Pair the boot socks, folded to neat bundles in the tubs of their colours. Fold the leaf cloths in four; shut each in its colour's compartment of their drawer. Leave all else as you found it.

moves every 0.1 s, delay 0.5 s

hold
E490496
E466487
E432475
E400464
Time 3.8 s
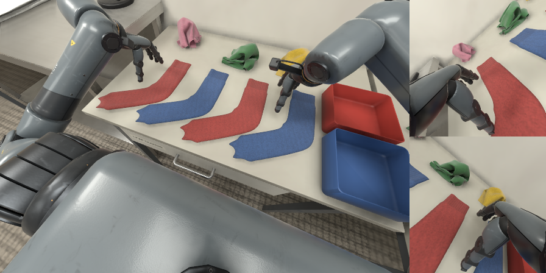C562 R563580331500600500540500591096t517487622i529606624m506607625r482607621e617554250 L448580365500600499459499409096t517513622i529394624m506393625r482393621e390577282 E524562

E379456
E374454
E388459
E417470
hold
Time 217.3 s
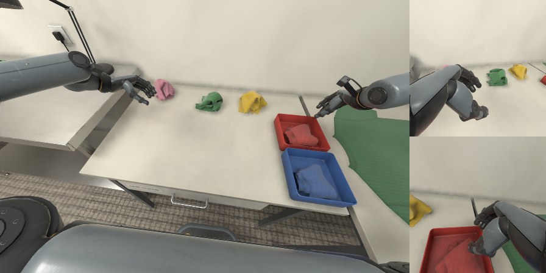C552 R612590352476595520564500577041t517518624i526576625m506576625r485575621e627550236 L442583367569571486481500402046t517485624i526422625m506422625r485422621e379527267 E506552

R448500518496495496500e479499541
R449497515497495494500e478495538
R452495512498495493500e477493535
R456493510498495492500e477490532
R460492509499496492500e477489529
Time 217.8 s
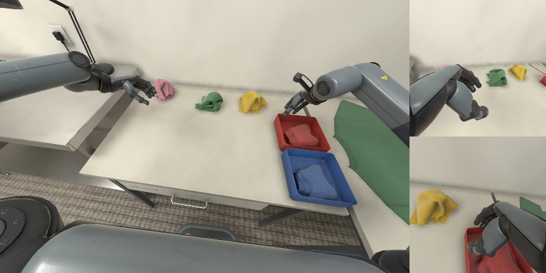C552 R587599364471595508561512578041t517518624i526576625m506576625r485575621e621560259 L442583367569571486481500402046t517485624i526422625m506422625r485422621e379527266 E506552

R465491507500497492500e479488524
R470491505501497492500e481488520
R475491503501497493500e482490517
R480492502501498494500e484490514
R484494502501498495500e488492510
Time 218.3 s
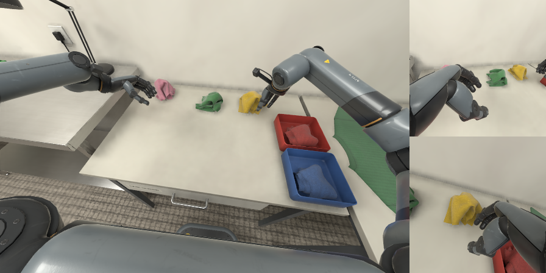C552 R561597372482598499555511583041t517518624i526576625m506576625r485575621e609557279 L442583367569571486481500402046t517485624i526422625m506422625r485422621e379527267 E506552

R489496501501499496500e490493508
R492497501500499497500
hold
R499499500
hold
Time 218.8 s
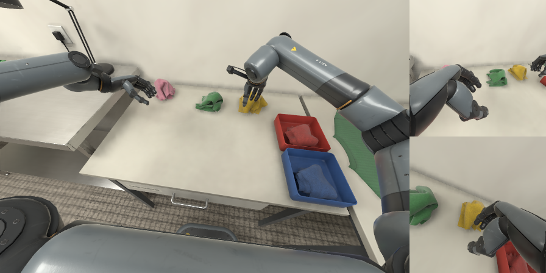C552 R546593375496600499552503585041t517518624i526576625m506576625r485575621e599551290 L442583367569571486481500402046t517485624i526422625m506422625r485422621e379527266 E506552

hold
hold
Rt500499500i500502501
Rt500493501i501509502m500505501r500495498
Rt500482501i502519501m500515502r502480487
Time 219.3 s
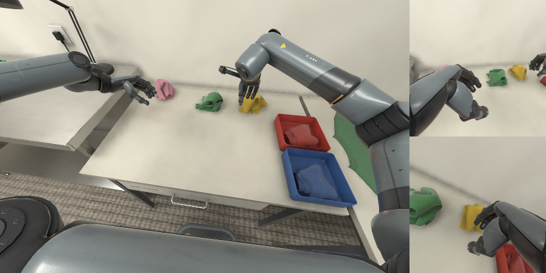C552 R543591375501600500551500586041t517518624i526576625m506576625r485575621e596549292 L442583367569571486481500402046t517485624i526422625m506422625r485422621e379527266 E506552

Rt500474499i502522499m500525501r502469468
Rt500477497i502520497m500525499r502473455
Ri501512497m500517498r501486464
hold
Rr500499493
Ri500501500r500500495
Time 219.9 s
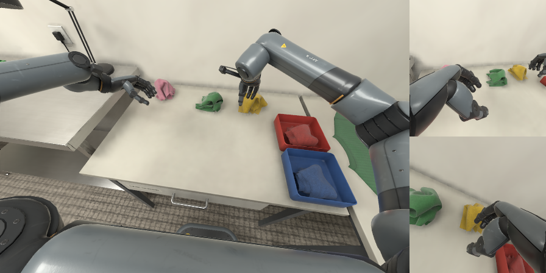C552 R543591375500600500551500586056t516511625i527586626m506582626r486567617e596549292 L442583367569571486481500402046t517485624i526422625m506422625r485422621e379527267 E506552

Rt501503501i500497501m500496500
R500501502
R501504505501501500500t500506502i499495502m500499500
R502507509501502500500t500508501i499493501m500496500
R502510511500502500500t500508501i499492501m500493500
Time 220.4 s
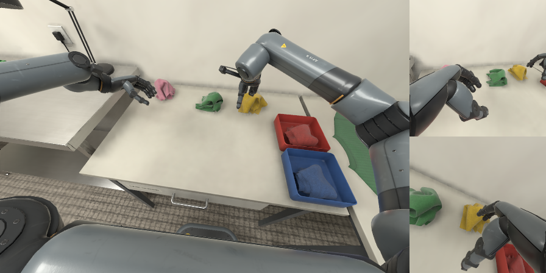C552 R543591375500600500551500586096t516488622i529606623m506607625r487540570e596549292 L442583367569571486481500402046t517485624i526422625m506422625r485422621e379527267 E506552

R502511512500502500500t500510500i499489500m500488500
R503512512500502500500t500504500i499491499m500488500
R502513512500502500500t500507499i499491499m500488500
R503514511501502500500t500510500i499491500m500488500
R503515511501502500500t500511500i499488500m500488500
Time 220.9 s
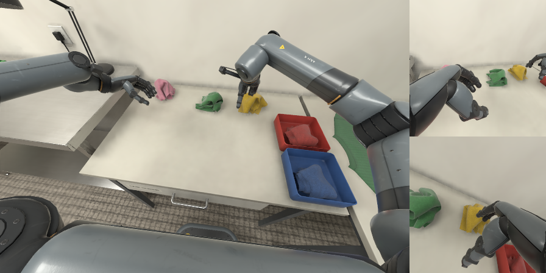C552 R543593378500600501552499585092t517494624i528600625m506604625r487540567e595550293 L442583367569571486481500402046t517485624i526422625m506422625r485422621e379527267 E506552

R504516511t500512500i499494500m500489500
R503516511500501500500t500510500i500495500m500495500
R504517510t500509500i500495500m500495500
R504519510t500509500m500495500
R504520509t500503500i499495500m500495500
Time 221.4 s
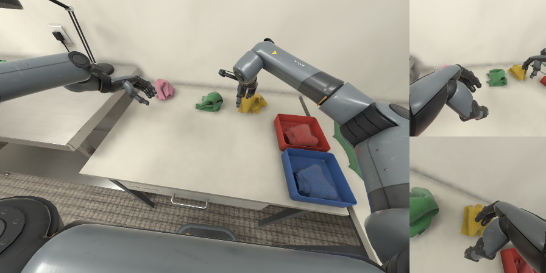C552 R544600384500600500555500583062t517506624i527584625m506585625r487540567e590552295 L442583367569571486481500402046t517485624i526422625m506422625r485422621e379527266 E506552

R504519507t500504500i499495500m500495500
R503517505t500505499i500496499m500497499
R502512503t500501500i500498500m500499500
R501509502t500506498i500496499m500497499
R501505501t501515496i499492499m500492498r500500497
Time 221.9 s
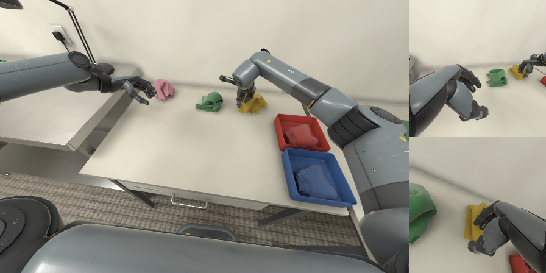C552 R546609390500600500557500582035t517522624i526574625m506573625r487540567e586555297 L442583367569571486481500402046t517485624i526422625m506422625r485422621e379527266 E506552

Rt500501500i500499500m500499500r500501500
R500500500t499494502m500502501r500500501
Rt499491502i500504501
hold
R500501501
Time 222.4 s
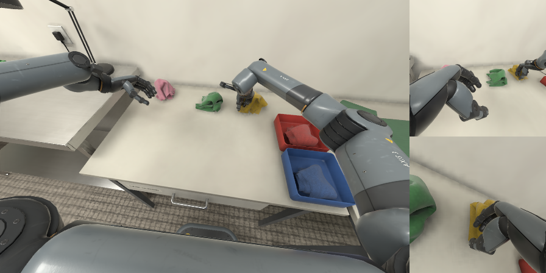C552 R548617393500600500557500582025t517527623i525568624m506568624r487540567e584558298 L442583367569571486481500402046t517485624i526422625m506422625r485422621e379527266 E506552

R501506503
R501510504
R501508503
R500505501
hold
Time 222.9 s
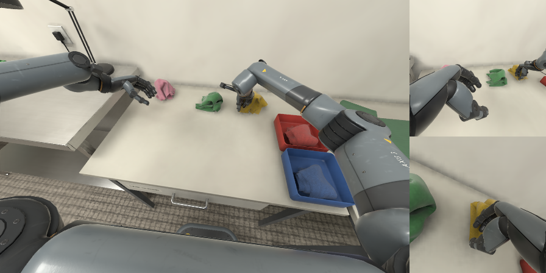C552 R548618393500600500557499582024t517527623i525567625m506567624r487540567e584559298 L442583367569571486481500402046t517485624i526422625m506422625r485422621e379527267 E506552

Ri500501500m500502501
hold
R500504499
Rm500503501
Ri500501500
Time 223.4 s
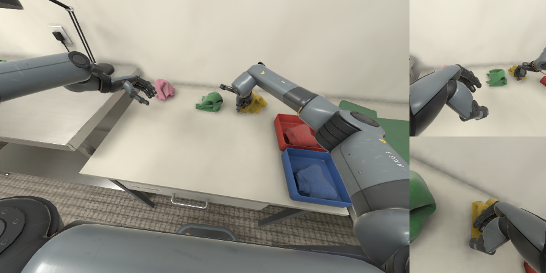C552 R548621394501600501557499582024t517526623i525567625m506566624r487540567e582560298 L442583367569571486481500402046t517485624i526422625m506422625r485422621e379527267 E506552

hold
R500504500m500503502
Rm500502501
Rt501507499i500497500m500498500r500500499
Rt502516496i499493498m500494498r500500497
Rt503524492i499488497m500490497
R499504499t503527489i499486496m500487495r500500497
R500503499t502518492r500500497
R500503499t501508497m500495499r500500497
Rt498480507i501507503m500510505r500500504
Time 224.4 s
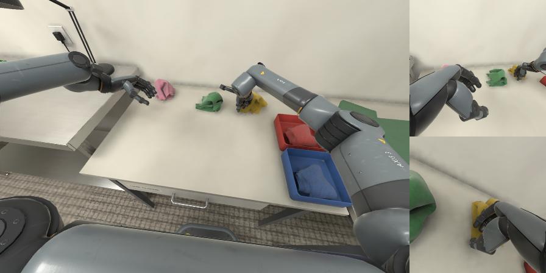C552 R548621394501600501557499582020t517530623i525566624m506566624r487540566e582560298 L442583367569571486481500402046t517485624i526422625m506422625r485422621e379527267 E506552

R500504499t498482507i500506503m500508505
Ri501507503
Rt500496502i500503502m500501502
Rt500497501i500501501
Rt500498501i500499501m500499501
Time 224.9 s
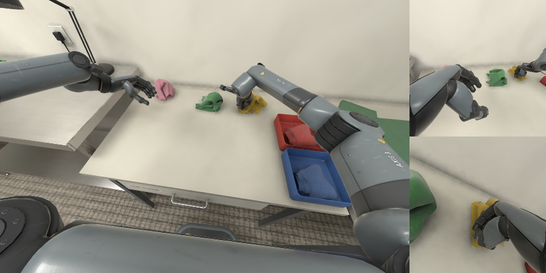C552 R548621394500600501557499582000t518548617i525558622m506554620r487540562e582560298 L442583367569571486481500402046t517485624i526422625m506422625r485422621e379527267 E506552

R501505499t500505499i500498499m500499499r500500499
R501505499t501512496i500495498m500496498r500500497
Rt501514496i500494498m500495498
Rt502513495i500494498m500494498r500500497
Rt502516493i499491497m500493497r500500497
Rt504522489i499488495m500490495r500500497
Rt504524487i499486494m500489495r500500497
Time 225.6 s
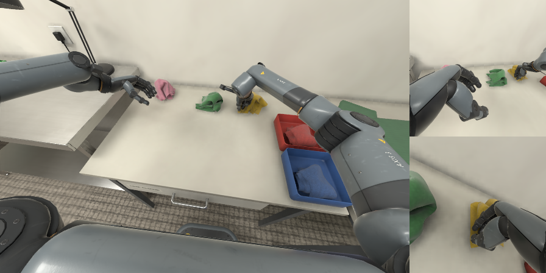C552 R548621394500600501557499582005t517536623i525558625m506558624r487540567e582560298 L442583367569571486481500402046t517485624i526422625m506422625r485422621e379527267 E506552

R500500500500500500500t500493503i500501501m500502503r500500505
Rt500495503i500499501m500501503
Rt500496503m500499502
R500501500t500500502i500497501m500497501
Rt500502501i500496500m500496500
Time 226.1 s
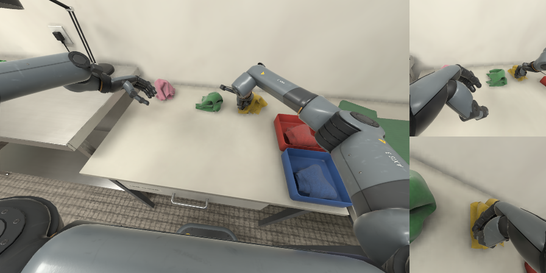C552 R548621394500600501557499582000t517547620i524555623m506553621r487540562e582560298 L442583367569571486481500402046t517485624i526422625m506422625r485422621e379527267 E506552

Rt500503500i499494500m500495500
R500498499t500504500i499494499m500498500
R500493498t502517494i499490496m500492496r500500499
R500486498t504532485i499482492m500485491r500500497
R500479498t506540479i498478490m500481488
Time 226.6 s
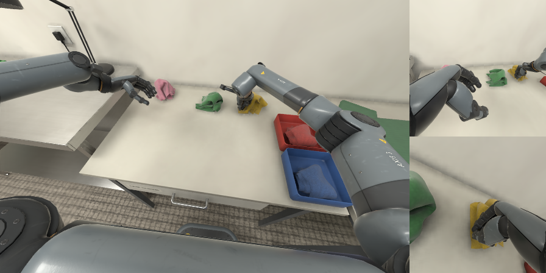C552 R548620394501600501557499582000t517543623i524555625m506552624r487540566e582560298 L442583367569571486481500402046t517485624i526422625m506422625r485422621e379527267 E506552

R500477497t506537479r500500497
R498477496r500500497
R498478495i498477489r500500497
R497478495t501495500i500498499m500503500r500501498
R496480494r500500502
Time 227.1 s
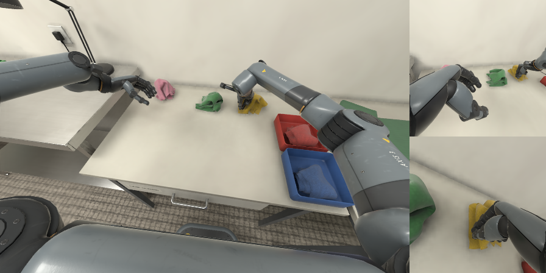C552 R548617394500600501557499582000t516545624i524553625m506549625r487540565e583558298 L442583367569571486481500402046t517485624i526422625m506422625r485422621e379527266 E506552

R497482494r500500504
R498486496t501509497i499493497m500497498
R499490497t503525489i499485494m500489494r500501500
R499494498t504526488i499485493m500489493r500500497
Rt503516493i499489495m500493496r500500497
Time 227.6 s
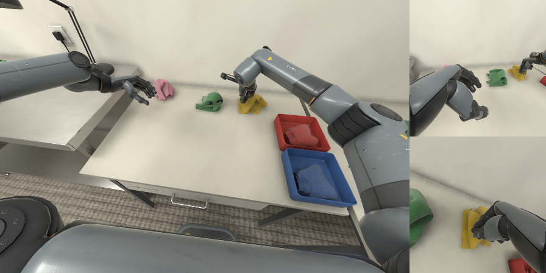C552 R547605392500600501556499583000t516546624i524553626m506548625r487541561e586553297 L442583367569571486481500402046t517485624i526422625m506422625r485422621e379527266 E506552

Rt502513495i499491496m500495497r500500498
Rt503517492i499488495m500494496
Rt503520491i499487495m500492496r500501499
Rt503521490i499486494m500491495r500501499
Rr500501499
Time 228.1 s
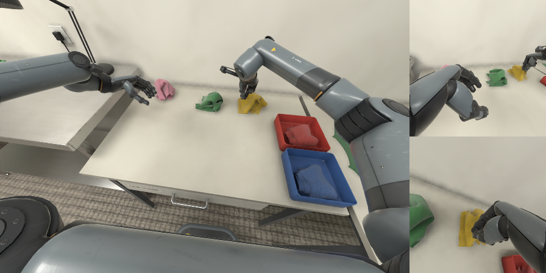C552 R546599390500600501557499582000t516545623i524553625m506549623r487541563e587550297 L442583367569571486481500402046t517485624i526422625m506422625r485422621e379527267 E506552

Rt503518492i499487495m500493496r500500499
Rm500492496
Rm500493496
Rt503516493i499488495m500494496
Rt502514494i499489496m500494497
Rt503516493i499488495m500494496r500500501
Rt503517492m500493496
Rt503516493
Rt503519492i499487495m500492496
Rt503521490i499486494m500491495r500500499
Rt503519492i499487495m500492496
Rt502515494i499489496m500494497
Rt502514494
Rt502510496i499491497m500496498r500500501
Rt502509497i499492497m500497498
Rr500499502
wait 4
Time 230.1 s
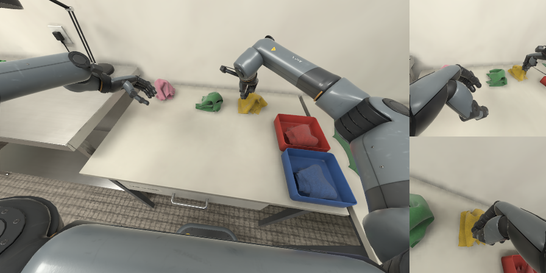C552 R546599390500600501557499582000t517545623i524553626m506549624r487542560e587550297 L442583367569571486481500402046t517485624i526422625m506422625r485422621e379527267 E506552

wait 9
R499501501500496500500t501509496
R499503502500492500500t501505498i500495498m500499499r500500502
R499506503500488500500t500495500i500503500m500507501r500500504
R499509504500484500500i500501499m500505501r500500505
R500511505500483500500t500490501i501506499m500509501
R501513505500483500500t500496501i500502500m500503501
R501515505500483500500t500493500i501507500m500507500
R501516505500484501500t500497500i500502500m500502500e503515496
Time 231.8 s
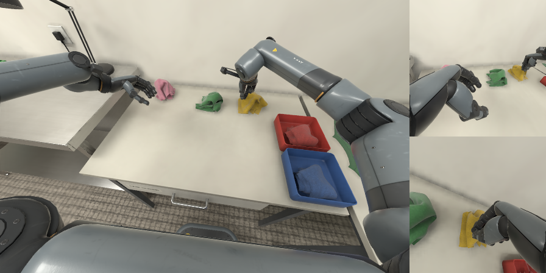C552 R546599390500600501550499587000t517544623i524553625m506550624r487541563e588550297 L442583367569571486481500402046t517485624i526422625m506422625r485422621e379527267 E506552

R503518505500486501500t500492500i501507500m500507500
R504520506500489500500t500489500i501511500m500511500
R504519505500493500500t500489500i501511500m500511500
R503518503500495500500
R501514501t500496500m500503500
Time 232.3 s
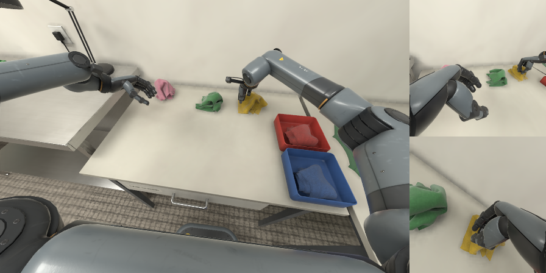C552 R546606393501600500520499598008t517535624i525559625m506559625r487541567e591554295 L442583367569571486481500402046t517485624i526422625m506422625r485422621e379527267 E506552

R501511500
hold
hold
hold
hold
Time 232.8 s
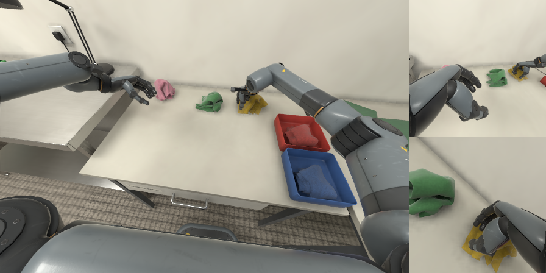C552 R548616395501600500504500600032t517523624i526572625m506571625r487541567e590560294 L442583367569571486481500402046t517485624i526422625m506422625r485422621e379527266 E506552

R500501500
R500505500
R500509500
R500508500
R500506500
R500506499
hold
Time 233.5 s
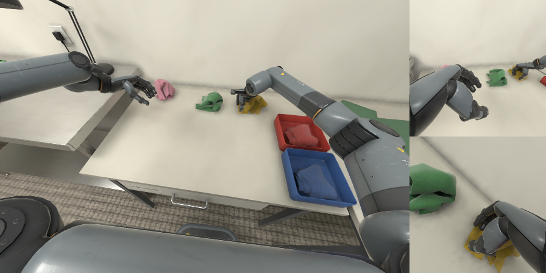C552 R548619395501600500504500600034t517521624i526572625m506572625r487541567e590562294 L442583367569571486481500402046t517485624i526422625m506422625r485422621e379527267 E506552

hold
Rt501500500m500501501
hold
hold
Rt501504500i500498500m500499500
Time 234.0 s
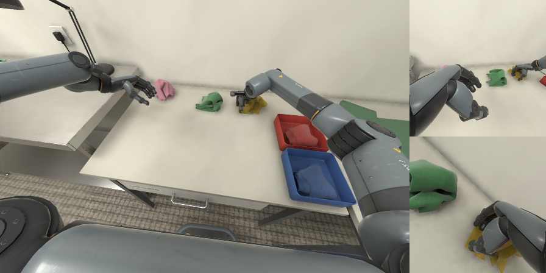C552 R548621396501600501505499600034t516521624i526572625m506572624r487541567e590563294 L442583367569571486481500402046t517485624i526422625m506422625r485422621e379527267 E506552

Rt501511498i500495499m500496499r500500498
Rt502519496i499491498m500492498r500500497
Rt502518495i499491498m500492498
Rt502517495i499491498m500491498r500500497
Rt500507498i500495499m500495499r500500497
R500504499t499498502i500499501m500499501r500500497
Rt499494503r500500497
R500505499t499493503i500501501m500502502
Rt499495502i500501501r500501497
